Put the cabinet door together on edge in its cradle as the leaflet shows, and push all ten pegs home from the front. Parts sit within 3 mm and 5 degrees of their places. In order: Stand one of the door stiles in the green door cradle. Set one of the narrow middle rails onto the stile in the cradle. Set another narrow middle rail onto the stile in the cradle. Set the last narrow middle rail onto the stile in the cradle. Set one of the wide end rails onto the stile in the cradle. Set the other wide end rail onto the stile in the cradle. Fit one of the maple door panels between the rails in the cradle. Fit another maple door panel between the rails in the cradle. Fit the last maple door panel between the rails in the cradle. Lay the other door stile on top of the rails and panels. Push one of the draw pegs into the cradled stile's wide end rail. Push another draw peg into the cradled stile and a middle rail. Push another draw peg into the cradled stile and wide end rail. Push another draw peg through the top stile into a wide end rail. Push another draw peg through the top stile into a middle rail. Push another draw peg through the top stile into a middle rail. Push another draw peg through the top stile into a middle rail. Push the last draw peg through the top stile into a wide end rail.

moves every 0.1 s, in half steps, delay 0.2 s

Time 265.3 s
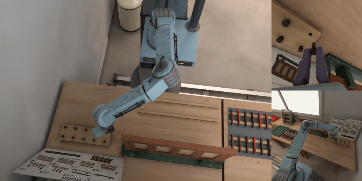C566 R461804333499599489575508565011e529724373

R567500496467480504500
R567500496467480504500
R567498496467480502500
R570498497467478502500e540476517
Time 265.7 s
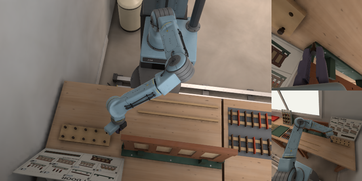C566 R476804333500594466565526572011e541717377

R571500497467478504500
R573500496467480504500
R575498495467480504500
R577498495468480506500e543498512
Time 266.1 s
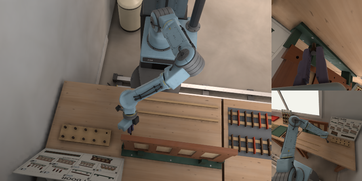C566 R491804332505583444553545572011e549712380

R581498493466480506500e546508508
R583500493466482506500e548512510
R585498492466484506500e548514510
R591498492465484509500e554516512
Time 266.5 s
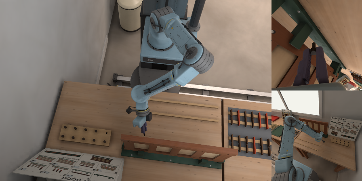C566 R508804331511568427541564565011e559713383

R595498492466486511500e559520516
R603500489466488511500e570528521
R605498484464492513500e578532526
R606498482467496514500e586536536
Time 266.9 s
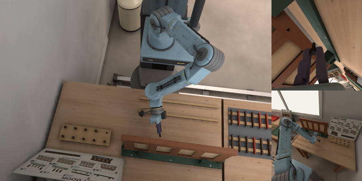C566 R529803330515548414529581550011e573717387

R610498480469500514500e597542549
R609498478471504515500
R608498475473510519500
R603500474477514517500
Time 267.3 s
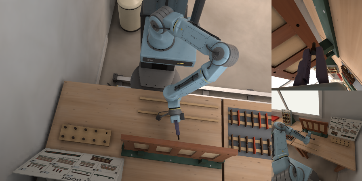C566 R553803326512528405519593530011e593726397

R607500473477516517500
R607498471477518517500
R605498472478518517500
R594498465480516516500
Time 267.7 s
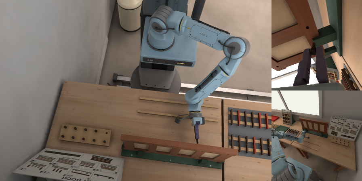C566 R575803321498512401509599512011e611737414

R577498454483512513500
R546502453490508508500
R515500460
R500500477
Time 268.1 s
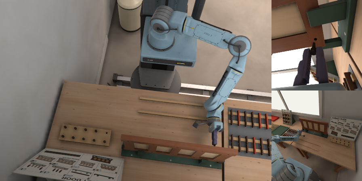C566 R592803313488500401500600500011e617749421

R501498491
hold
hold
hold
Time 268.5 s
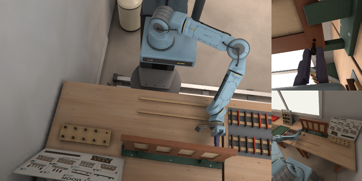C566 R592802310488500401500600500011e616750419

hold
R497502493502502499500
R494502485504502499500
R496502482504502499500
R496502482
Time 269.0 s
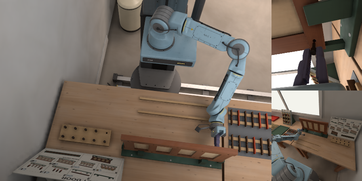C566 R591803308487502401501600502011e616750418

R497502480
R495500476
R495502476
R497502482
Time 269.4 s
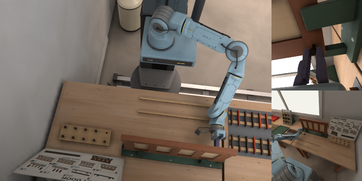C566 R591803304487502401501600502011e614750414

R498502490
hold
hold
R499502496502500499515
R499502496502500499510
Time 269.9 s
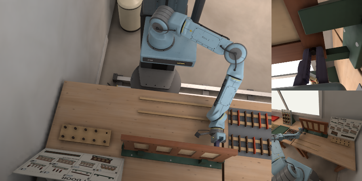C566 R590803302487502401501600502011e613751413

hold
hold
hold
hold
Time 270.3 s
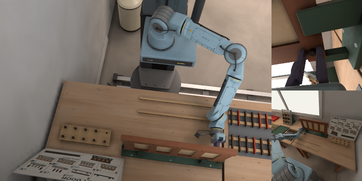C566 R590803301487503401501600503021e612751413

R499502498
R500504500
R501504508
R503502520
R507500536
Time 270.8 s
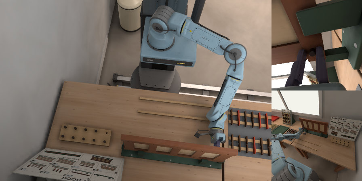C566 R590804302487503401501600503022e613751413

R507498542
R506498538
R505500530
R502500516
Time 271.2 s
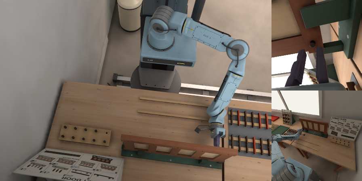C566 R591803310487503401501600503022e616749419

hold
hold
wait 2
B500499500
B500492500
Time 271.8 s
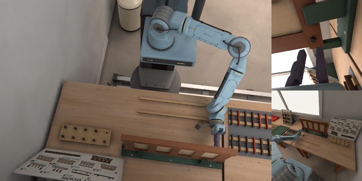C566 R592803312487503401501600503022e617749420

B500479500
B500465500
B500453500
B500445500
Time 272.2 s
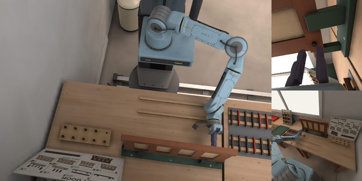C566 R584804313487503401501600503022e609749422

B500443499
B500444499
B500449500
B500458500
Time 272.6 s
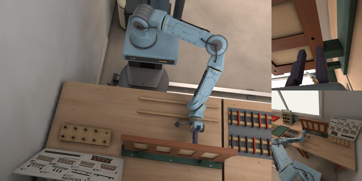C566 R559803316486503401501600503022e585749424

B500471500
B500485500
hold
hold
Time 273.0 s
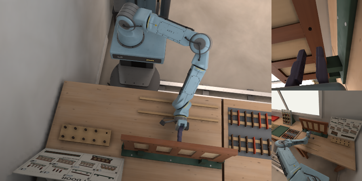C566 R545803318487503401501600503022e571749426

hold
hold
hold
R481500505509500495500
R460502513515502490500
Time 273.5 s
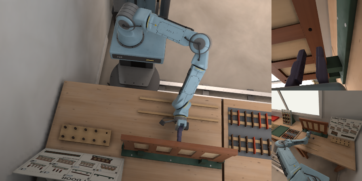C566 R546803318487503401501600503022e572749426

R447500518520504486500
R443502519523504483500
R434502518527504481500
R425504522529504481500
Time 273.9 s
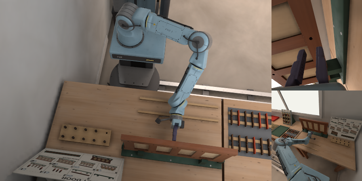C566 R538804321486516402509599514022e567736422

R423502522531506480500
R423502522530506478500
R423502522533506479500
R423502522533506479500
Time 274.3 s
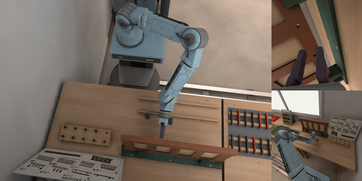C566 R522804325486538409524591534022e552718411

R423502522531508480500
R420502521532508482500
R422500519532508482500
R422500519532510482500
